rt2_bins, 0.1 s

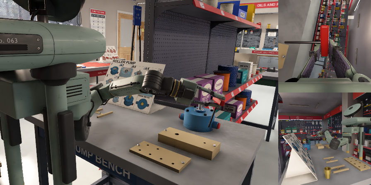R 624 -328 191, 56 -79 -24, 16 -19 97, 21. Base. Camera -161 -561 399, 78 58 -24, 61 -79 3

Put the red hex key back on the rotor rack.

0 122 130 126 122 123 119 255 128 128 128
